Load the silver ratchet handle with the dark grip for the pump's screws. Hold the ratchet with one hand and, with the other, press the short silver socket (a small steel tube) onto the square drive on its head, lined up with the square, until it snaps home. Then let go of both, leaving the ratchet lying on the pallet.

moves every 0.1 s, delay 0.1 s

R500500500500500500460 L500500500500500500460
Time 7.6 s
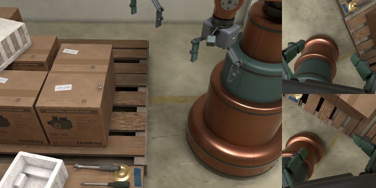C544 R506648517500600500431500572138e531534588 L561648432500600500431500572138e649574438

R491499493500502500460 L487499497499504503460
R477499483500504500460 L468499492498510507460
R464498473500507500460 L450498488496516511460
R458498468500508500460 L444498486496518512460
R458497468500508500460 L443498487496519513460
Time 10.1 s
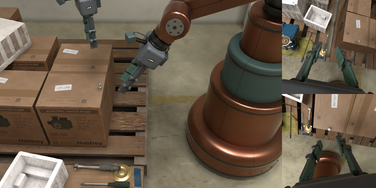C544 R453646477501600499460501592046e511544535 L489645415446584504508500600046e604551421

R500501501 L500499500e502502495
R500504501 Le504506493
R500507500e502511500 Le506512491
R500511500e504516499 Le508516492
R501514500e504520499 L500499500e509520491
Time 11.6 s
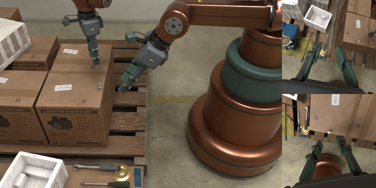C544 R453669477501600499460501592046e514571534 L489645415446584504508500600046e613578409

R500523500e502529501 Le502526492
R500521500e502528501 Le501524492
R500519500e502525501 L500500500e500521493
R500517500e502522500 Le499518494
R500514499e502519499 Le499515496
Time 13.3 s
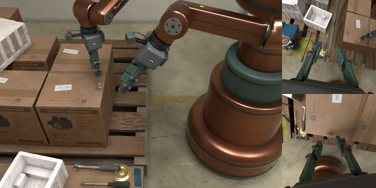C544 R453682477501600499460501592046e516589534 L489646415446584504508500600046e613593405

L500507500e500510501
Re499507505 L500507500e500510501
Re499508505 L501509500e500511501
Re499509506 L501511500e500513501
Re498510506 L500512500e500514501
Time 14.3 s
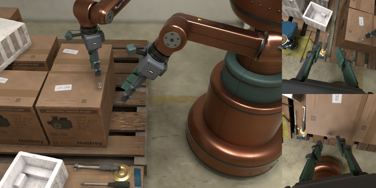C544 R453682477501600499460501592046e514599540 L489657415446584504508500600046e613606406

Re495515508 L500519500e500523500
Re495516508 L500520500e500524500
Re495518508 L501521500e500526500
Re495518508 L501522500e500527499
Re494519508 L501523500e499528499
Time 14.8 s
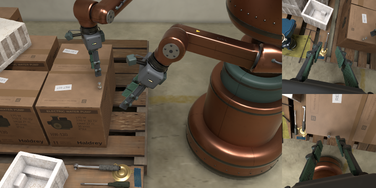C544 R453682477500600499460501592046e513604543 L489665415446584504508500600046e613615406

Re494519507 L500524500e499528499
R500499500e493519507 L500525500e499529500
Re493519507 L500525500e499529500
Re493519506 L500526500e499530500
Re493519506 L500527500e499530499
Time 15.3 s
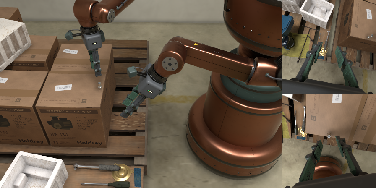C544 R453682477500600499460501592046e509615547 L489678415446584504508500600046e612631405

Re492519505 L500528500e499530499
Re492519505 L501528500e499530499
Re492518504 L501528500501500500500e500530500
Re492518504 L501527500e499529500
Re492518504 L500525500e499529499
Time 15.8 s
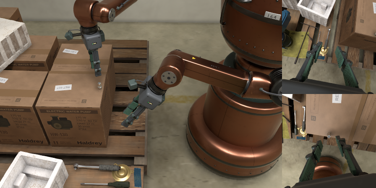C544 R453682477500600499460501592046e506623549 L489691415447584505508499600046e612644405

Re492518503 L500524500e499529499
Re492518503 L500523500e499529499
Re492518502 L500524500e499529499
Re491518502 L500524500e498529499
Re491518502 L500524500e498530499
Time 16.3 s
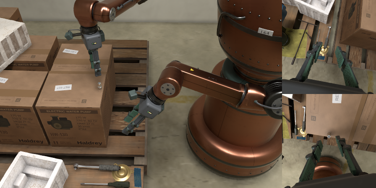C544 R453682477500600499460501592046e502632550 L489702415446584505508499600046e612658405

Re491518502 L500524500e499530499
Re491518501 L500524500e499530499
Re491518501 L500524500e499530499
Re490518500 L501525500e499530500
R500500500e490517500 L501525500e499530500
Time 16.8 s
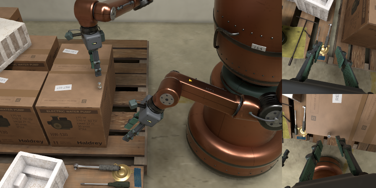C544 R453682477500600499460501592046e498640551 L489713415446584505508499600046e611671404

Re490517500 L500524500e499529500
Re490517499 L500523500e498529500
Re490517499 L500523500e498529500
Re489516499 L500522500e498529500
Re488513500 L500523500e498529500
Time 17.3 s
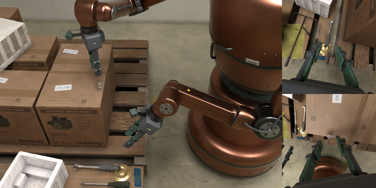C544 R453682477500600499460501592046e494647551 L489724415446584505508499600046e611685404

Re488510502 L500521500e498529500
Re487508504 L500520500e498529500
Re487507504 L500519500e498528500
Re489505504 L500518500e498525500
R500501500e491503504 L501517500e498522501
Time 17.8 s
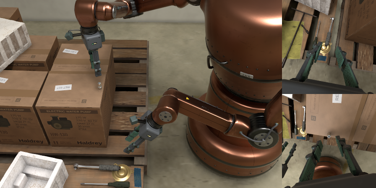C544 R453682477500600499460501592046e488651552 L489734415447584505508499600046e610698404

Re492502503 L500515500e499519501
R501501500e493502503 L500515501e499518502
Re494502502 L500514500e499516501
Re494502502 L500512500e499515501
Re495502501 L500510500499500500500e499513501
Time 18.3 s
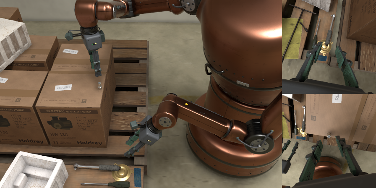C544 R453682477501600499460501592046e485652553 L489740415446584505508499600046e610706404

Re496501501 L500509500e499511502
L500508500e500509502
R500500500 L500506500e500508502
L500506500e500507502
R500501500e498500501 Le500505502
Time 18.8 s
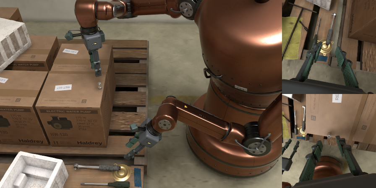C544 R453683477501600499460501592046e483653553 L489744415446584504508500600046e609710405

Re499498502
hold
hold
hold
R502511499e503495506 L485515501
R504523499e506491512 L470530503500500498500
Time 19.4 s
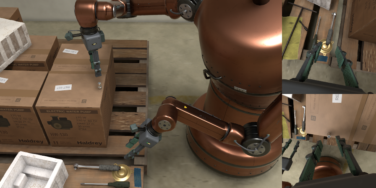C544 R453683477501600499460501592046e483652554 L489744415446584504508500600046e608710406

R504530500e506485514 L459541504500500497500
R503528500e505483514 L457542505500500497500
R502524500e503480512 L457542504500500498500
R501521500e501480508 L458542505500500498500
R501518500e501488505 L463541505
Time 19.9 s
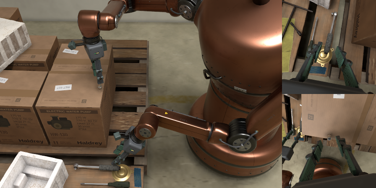C544 R454695477501600500460500592046e485644560 L470762417450587504508500600046e589702407

R500514500 L470539504501500499500
R500511500 L481534502
R500509500 L488528501
R501508500 L494522501
R501507500 L496517501
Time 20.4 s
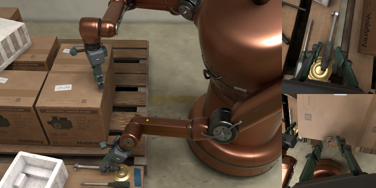C544 R454701477501600500460501592046e485644561 L459778418452588505508499600046e574692410

R501505500 L498510500
hold
R500500500
R500499500500500500460 L501500500500500500460
R500499500500500500460 L501500500500500500460
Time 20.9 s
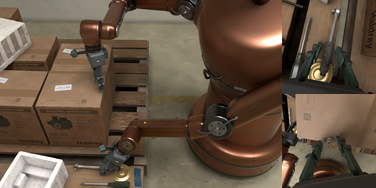C544 R454703477501600499460501592046e486645561 L458782418452587505508499600046e572690411

R500499500500500500460 L501500500500500500460
R500500500500500500460 L500499500500500500460
L500499499500500500465
hold
R501499500
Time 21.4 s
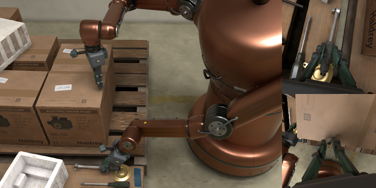C544 R454703477501600499460501592014e486645561 L458782418452587505508499600026e572690411

L500499500
hold
hold
hold
hold
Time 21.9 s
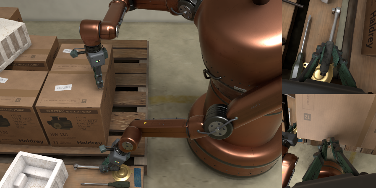C544 R454703477501600499460501592013e486645561 L458782418452587505508499600025e572690411

hold
hold
hold
L500498501
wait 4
R501489500 L504479502
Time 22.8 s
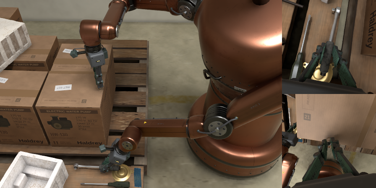C544 R454703477501600499460501592013e486645561 L458782418452588505508499600025e572690411

R501480500e496484501 L509460503
R500472499e492470500 L514443503498500501500
R500471497e491470499 L516440502495501501500
R497475490500499499500 L516447501490502502500
R496481482500498499500 L514458499484503502500
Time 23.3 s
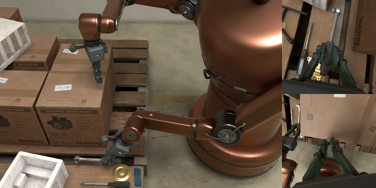C544 R454693476501600500460501592013e483635560 L463763419451587502509503600025e584699409

R494488476500497498500 L513470498480504503500
R493494473499497498500 L511478497478505503500
R492498472499497498500 L510483496478505503500
R492501472499497498500 L508486497479505503500
R493503472499496498500 L507488497479504503500
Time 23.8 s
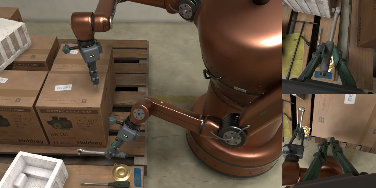C544 R451690465504600500456502590013e473629550 L469751418447582478515534593025e588702409

R493504472498496498500 L508490497479504503500
R493504472499497498500 L507491496479505503500
R492504472499497499500 L507492496479505503500
R493504472499497499500 L506492496479505504500
R494504472499497498500 L507493497479505504500
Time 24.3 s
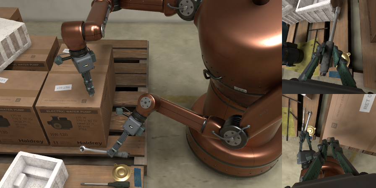C544 R447692452508600499451504587013e467637537 L472747417441569457519563575025e590703408

R493504472499497498500e490512472 L507493496479505503500e500499492
R493504472500497498500e489504472 L507493496479505503500
R493504473499497499500e490502473 L506493496479504503500
R493504473499497499500 L506493497479505503500
R493504473499497499500 L506493497479505503500
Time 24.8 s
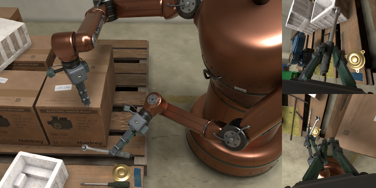C544 R444694440511599500447506585013e462641524 L475744415435549442520585549025e590703405

R493504472499496498500e493506471 L507493496479505503500
R493503472499497498500e492498472 L507493496479504503500
R492503472499497498500e493497472 L507493496479504503500
R493503472499497499500 L507493497479505503500
R493504473499497499500 L507493497480505503500
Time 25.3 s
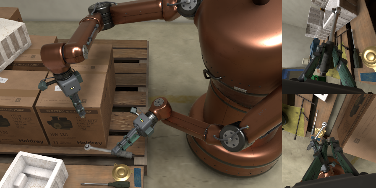C544 R441696427515599500443509582013e459642510 L478741414428524435518597516025e590703403

R496503481 L506495498485503502500
R498501490500499500500 L503496499
L501498499498500501500
L500498500
hold
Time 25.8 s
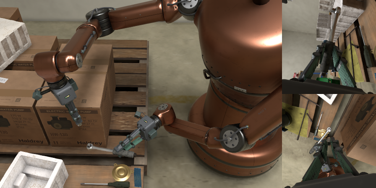C544 R439697421516599500441510580013e459644504 L479740413426512434516599499025e590703402

R500500500
R502514500500506500500
R504533500501514499500
R506549501501520499500
R506553501501522499500
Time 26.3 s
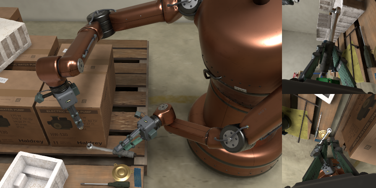C544 R440707421517599499453509588013e461649505 L479740413426512434516599500025e590703402

R506549501501522499500
R506544500501520499500
R505535500501515500500 L500499500
R504525500501509501500
R502516500500505501500
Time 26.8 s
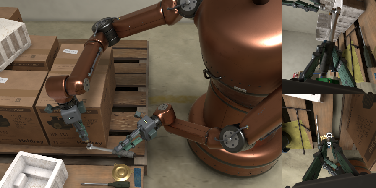C544 R442726421517598496479508597013e465658507 L479740413426512434516599500025e590703402

R502511500500502500500
hold
R501502500
hold
hold
R500501500
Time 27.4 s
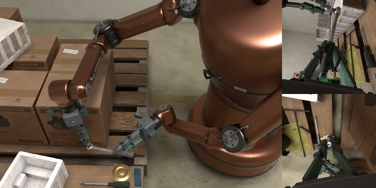C544 R443729421517598495481508598013e465660507 L479740413426512434516599500025e590703402

R500502500500501501500
R500502500
R500501499
R501500499
hold
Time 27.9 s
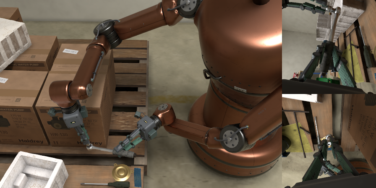C544 R443730420517598495481508598013e466660507 L479740413426512434517599500025e590703402

R501500501
hold
hold
R500500501
hold
R499500500
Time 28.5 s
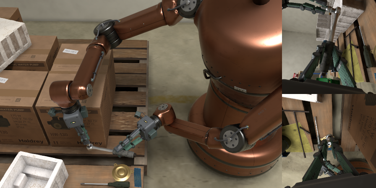C544 R443731421517598495481508598013e466660507 L479740413426512434517599499025e590703402

R500501499
R500501499
hold
R501500500
hold
hold
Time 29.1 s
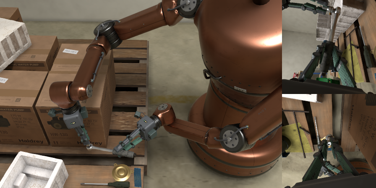C544 R443731421517598495481508598013e466661507 L479740413426512434516599500025e590703402

R501501500
R501502500
R501504500
R501505500
R501506500
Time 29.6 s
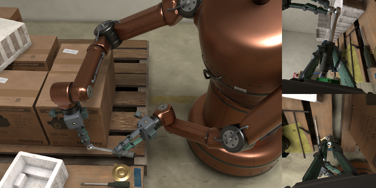C544 R443732421517598495481508598013e466661507 L479740413426512434516599500025e590703402

R502507500
R502506500
hold
R501499501
R500495501
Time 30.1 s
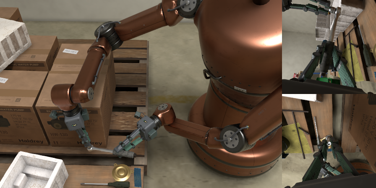C544 R443734420517598495481508598013e466662506 L479740413426513434519598499025e590703402

R499492501
R499491500
hold
hold
hold
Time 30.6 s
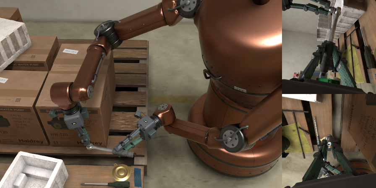C544 R443732421516599496481507598013e466661507 L479739413425511434515599500025e590702402

hold
R500499500500500500527
R500501500
hold
R501499500
R499486500
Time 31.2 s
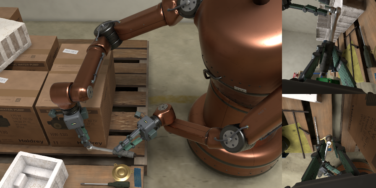C544 R443732421517599496481507598032e466661506 L479740413426512434516599500025e590703402

R497474501
R496476501
R498487501
hold
hold
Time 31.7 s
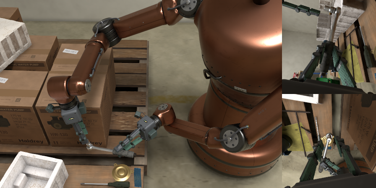C544 R442725421516599496481507598040e465658507 L479740413426512434516599500025e590703402

hold
R498481500e495488501 L498501501507499500500
R496462500500500500528 L495504502515497498500
R494445500 L493504504520495498500
R496444501500500500540 L493505504522495497500
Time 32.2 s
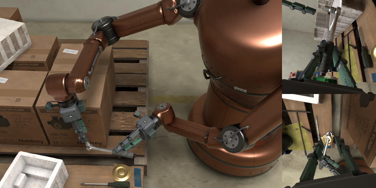C544 R441717421516599496481508598043e462652508 L478741413427521434518598511025e590703403

R496445501500500499540 L494506504522495498500
R497448501500500499540 L494505503521496498500
R498463500500500500540 L494504504521496498500
R500483500501500500540 L494504504521496497500
R501497500501500500540 L494505505521495497500
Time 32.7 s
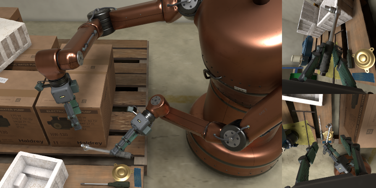C544 R439695421516599495481508598084e460644507 L475744415434546441520587545025e591703406

R501500500500500500540 L494504505521495498500e498499503
R500499500500500500540 L494504505521495498500
L494503503521495498500
L494504503521496498500
L494505504521495498500
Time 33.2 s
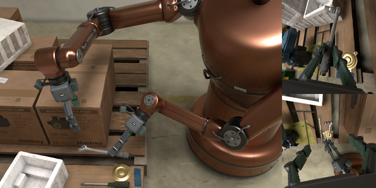C544 R439695421517599496481507598129e460644507 L472747416441567455519566573025e590703408

R501499500 L494505504521495498500
L493506505521495498500
L493507504521496498500
L493509504522496498500
L492511504522495498500
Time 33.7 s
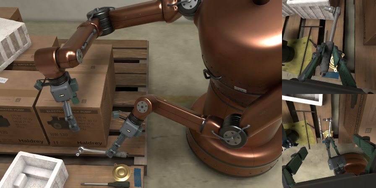C544 R440695421517599496481507598138e460645507 L469750418446581476515537592025e588702409

L491514504521495497500
L489520503521495497500
L487528502520496498500
L486540499515497499500
L485547498508498500500
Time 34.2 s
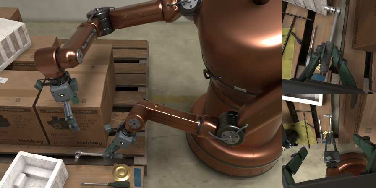C544 R440695421516599496481507598138e460645507 L464760420451587501509504599025e583698409

L487545496503499500500
L490538496
L494527497
L497518498
L499512499
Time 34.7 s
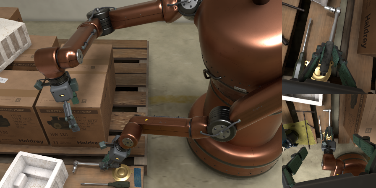C544 R440695421516599496481507598138e460644507 L459779418452588505508499600025e574692411

L500508500
L501505500
hold
hold
hold
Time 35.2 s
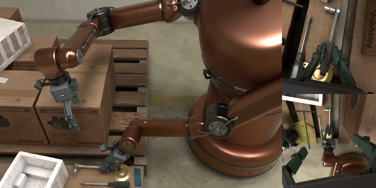C544 R440695421517599496481507598138e460644507 L459782418452587504508499600025e572690412

L500499500500500500519
hold
hold
hold
hold
hold
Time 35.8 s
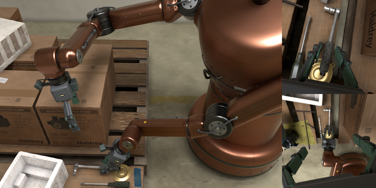C544 R440695421517599496481507598138e460645507 L458782418452588505508499600044e572690412

L502490500
L507472499
L511455499500500500540
L514447498500500500540e528521489
L514446498500500500540e522515491
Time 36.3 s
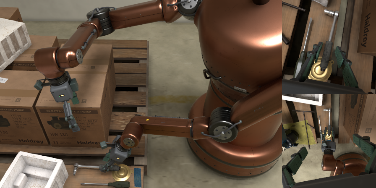C544 R440695421517599496481507598138e460645507 L461771418452587504508499600047e581697409

L514447498500500500540e517511493
L513447499500500500540e512508497
L514447499500500499540e508505498
L511457499500500499540
L506474500500500499540
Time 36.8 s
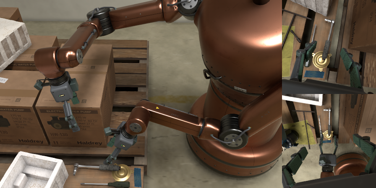C544 R440696421517599496481507598138e460645507 L467747417451587505508499600089e587701407

L502491500500500500540
L500498500500500500535
hold
L500499500
hold
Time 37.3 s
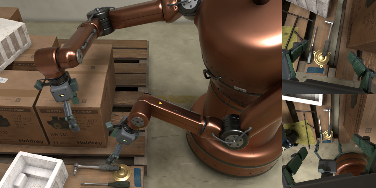C544 R440695421517599496481507598138e460645507 L468743417452587504508499600133e587701407

hold
hold
hold
hold
hold
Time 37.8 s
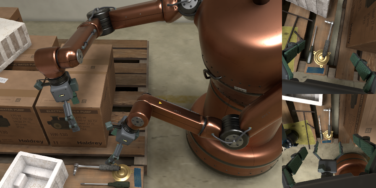C544 R440695421517599496481507598138e460644507 L468743417452587504508499600138e587701407

hold
hold
hold
